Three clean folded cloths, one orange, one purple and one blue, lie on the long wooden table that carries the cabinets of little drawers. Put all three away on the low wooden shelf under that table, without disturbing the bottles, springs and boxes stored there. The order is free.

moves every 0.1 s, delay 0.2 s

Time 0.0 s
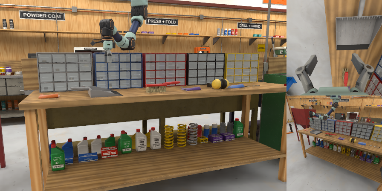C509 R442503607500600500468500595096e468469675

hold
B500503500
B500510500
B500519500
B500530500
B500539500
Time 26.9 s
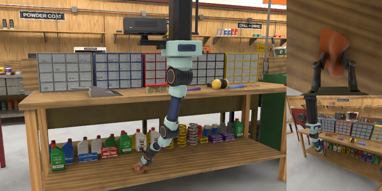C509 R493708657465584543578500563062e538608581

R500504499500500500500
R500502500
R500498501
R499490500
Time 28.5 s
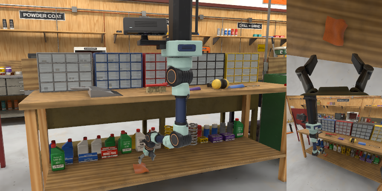C509 R501685636481592534588500548096e551611554

B493499496
B482499488
B469499479
B456498472
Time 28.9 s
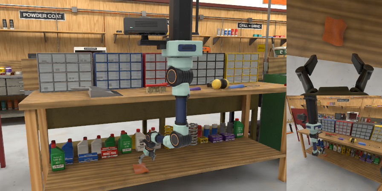C509 R504685638482592535588500547096e554611555

B446498466
B440499462
B437499459
B436499458
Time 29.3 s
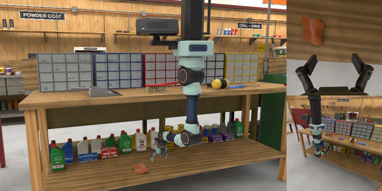C509 R534685648485592536592500538096e574611560

B439498460
B443498463
B452498469
B461499475
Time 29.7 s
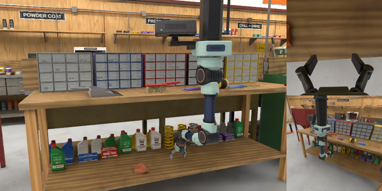C509 R571685656490592537596500527096e599611564

B474499484
B487500492
hold
hold
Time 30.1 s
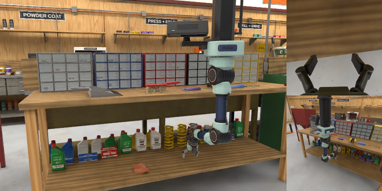C509 R588685658492592538598500522096e612611565

hold
hold
hold
hold
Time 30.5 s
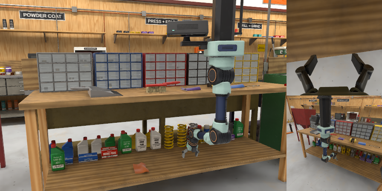C509 R587685658492592538598500522096e611611564

R512497511499501500500
R527493523498503499500
R542488533498504499500
R550485536498505499500
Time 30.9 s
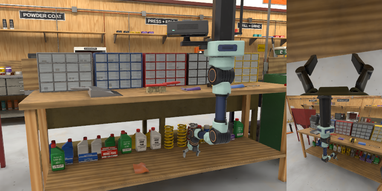C509 R592684662493593537598500520096e610611568

R558483533498505499500
R561481529498505499500
R562480524498504499500
R565480520498504499500
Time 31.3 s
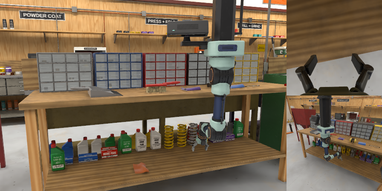C509 R615677676495594535599501514096e611611580

R566479514499503499500
R566479509499503499500
R566479504499503499500
R566478501500502500500
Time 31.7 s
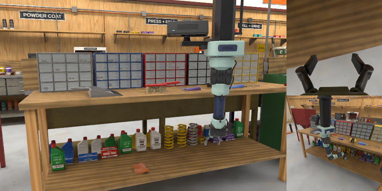C509 R642668682496594533600501509096e618608591

R568476496501502500500
R569476491
R567475487500502499500
R564474485500503499500
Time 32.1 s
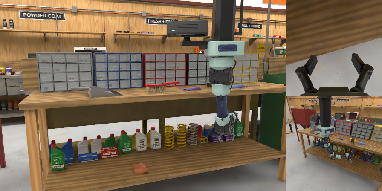C509 R671658681496594535600502507096e629604598

R562471484501503499500
R560469484501503499500
R559465484501504499500
R558461485501506499500
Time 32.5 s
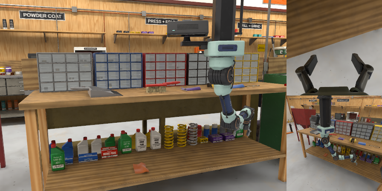C509 R697647674498593536600501503096e643599601

R554457488501507499500
R551453491501508499500
R548451496501509499500
R546449499500510499500
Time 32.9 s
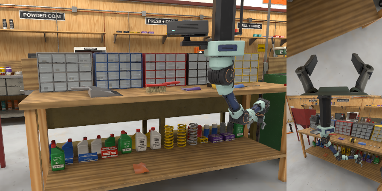C509 R723626668503592538600500492096e658589603

R543445502500510499500
R538443505501510500500
R534438506502510500500
R529436505502509499500
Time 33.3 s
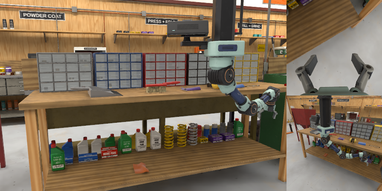C509 R740603669509592539597500477096e672574608

R523433504502507499500
R516434504503505499500
R511433505503504499500
R506434506503501499500
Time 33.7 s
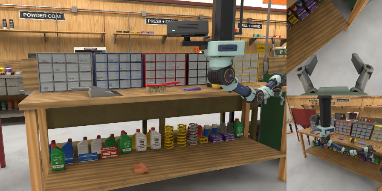C509 R749578671513590541595500469096e681556611

R497434511503497499500
R487434517503494498500
R476441527502488498500
R468450533502483498500
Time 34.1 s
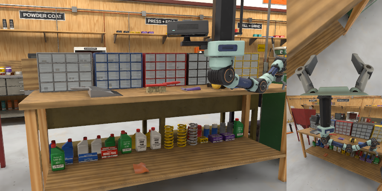C509 R748549675514588545596499471096e684539615

R458460539502478497500
R452471541502475497500
R446478543502473497500
R446483541502473497500
